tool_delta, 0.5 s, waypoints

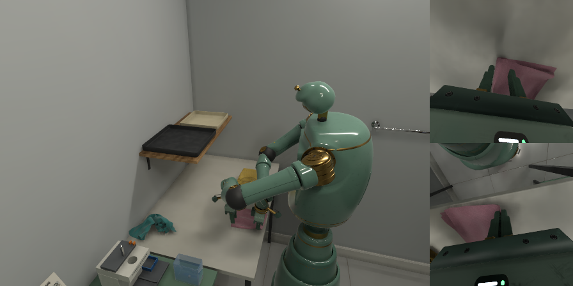R 189 980 1041, -7 99 11, -31 8 -95, 2. L 67 960 1083, 8 100 2, 31 -4 95, 30. Base. Camera 1010, -1 43 90, 100 3 0

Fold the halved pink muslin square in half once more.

R500502495500498500502 L499499496 B500500500
